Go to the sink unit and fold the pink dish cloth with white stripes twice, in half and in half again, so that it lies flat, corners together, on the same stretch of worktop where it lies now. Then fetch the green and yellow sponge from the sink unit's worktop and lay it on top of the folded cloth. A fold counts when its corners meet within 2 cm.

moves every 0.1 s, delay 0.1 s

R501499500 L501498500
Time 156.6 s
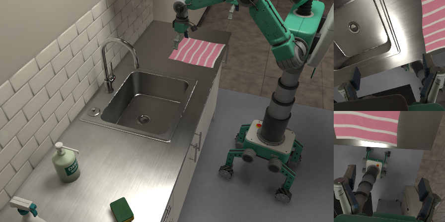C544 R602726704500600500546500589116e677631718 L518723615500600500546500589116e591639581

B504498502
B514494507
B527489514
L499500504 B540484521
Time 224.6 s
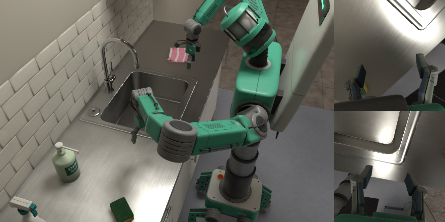C544 R531747603500600500531500595070e592641634 L477748468500600500586500551100e508668393

hold
hold
hold
hold
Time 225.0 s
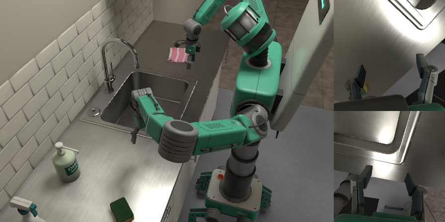C544 R531747602500600500531500595070e591641633 L476748467500600500586500551100e509669392

hold
L502499488
L503501474
L505502461
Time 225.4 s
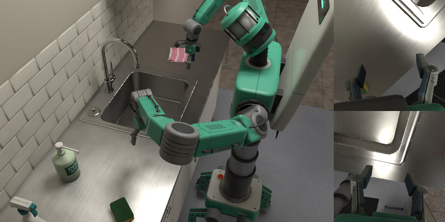C544 R531747602500600500531500595070e591641633 L476748464500600500586500551100e510669390

L505502454e523522463
L505502451e526528462
L505503450
L505503450
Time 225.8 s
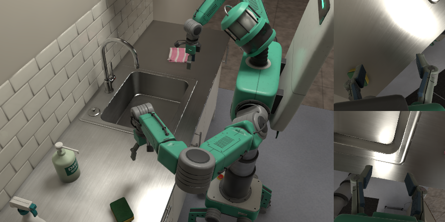C544 R531747602500600500531500595070e591641633 L478750444500600501586499551100e520679374

L505503451
L504502452
L502503452
L500504451
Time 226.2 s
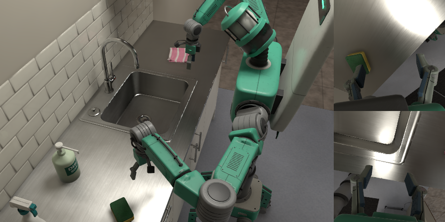C544 R531747602500600500531500595070e591641633 L479752422500600502586499551100e535697360

L496505452
L488508455
L479510462498500500500
L468513476
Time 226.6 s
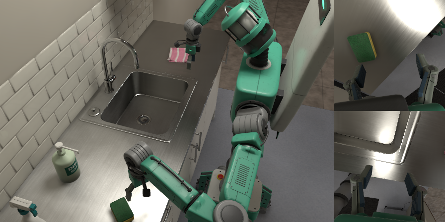C544 R531747602500600500531500595070e591641634 L475756402500600502586499551100e545715355

L461514489
L464510497
L474506500
L487502500
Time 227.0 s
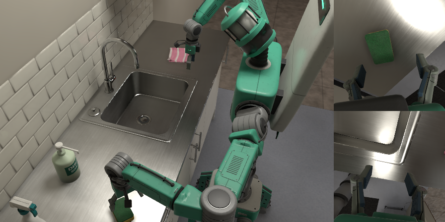C544 R531747602500600500531499595070e591641634 L460762398501600500586499551100e537702358

L496499500
hold
hold
hold
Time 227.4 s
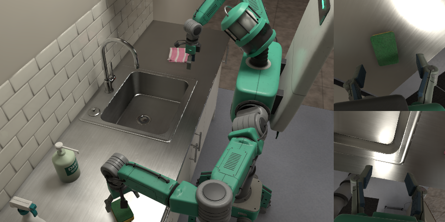C544 R531747602500600500531500595070e591641634 L458763397500600500586500551100e534698360

hold
L502497501
hold
hold
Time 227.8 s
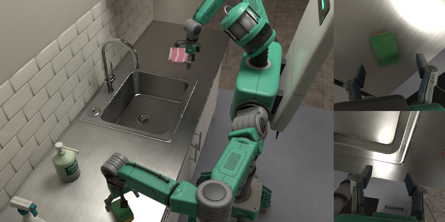C544 R531747602500600500531500595070e591641633 L458762398500600500586500551100e534698360

hold
L496514501500501500500
L491531501500502500500
L493540501
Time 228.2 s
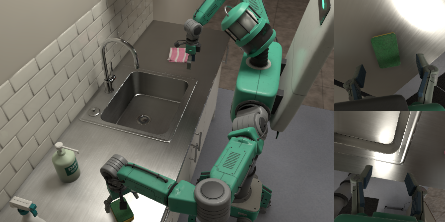C544 R531747602500600500531500595070e591641633 L456767398500600500586500550100e533697361

L498537501500501501460e488501507
L502523500500500501460e494504503
L503507500500500501460e496502502
L502500501e497499502
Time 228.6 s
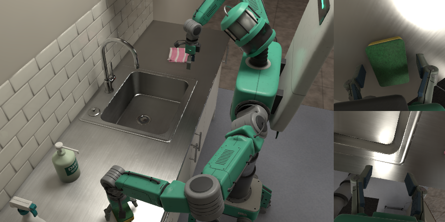C544 R531747602500600500531500595070e591641633 L455780398500600500587500550098e528696364

L501499501500500500460e497499502
L501499501
hold
L502500500
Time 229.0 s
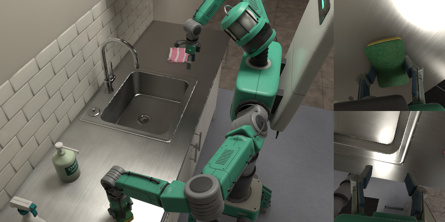C544 R531747602500600500531500595070e591641633 L455781398500600500587500549052e527697364

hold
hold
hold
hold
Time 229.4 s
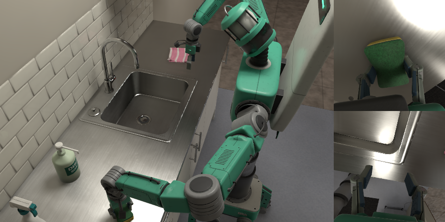C544 R531747602500600500531500595070e591641633 L455781398500600500587500549051e527697364

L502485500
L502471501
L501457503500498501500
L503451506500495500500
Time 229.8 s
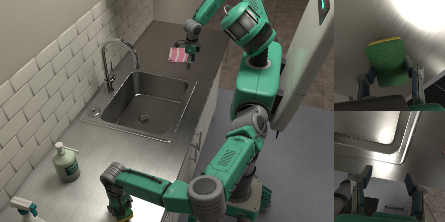C544 R531747602500600500531500595070e591641633 L455773398500600500587500550055e529696363

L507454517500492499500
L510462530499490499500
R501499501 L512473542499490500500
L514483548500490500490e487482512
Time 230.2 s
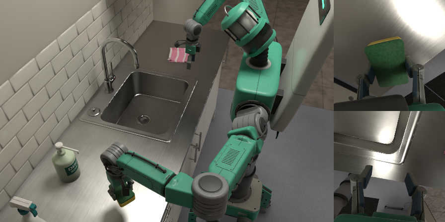C544 R531747602500600500531499595070e591641634 L458756407500600500580500560056e531692363

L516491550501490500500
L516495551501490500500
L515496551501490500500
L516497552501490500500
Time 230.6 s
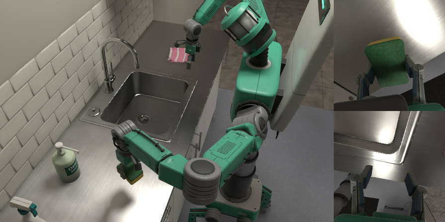C544 R531747602500600500531499595070e591641633 L465752431499600499568501573049e522681372

L516497551501490500500e479481527
L516497551501490500500e478482530
L515497551501490500500e478481533
L515497552501490500500e478481537
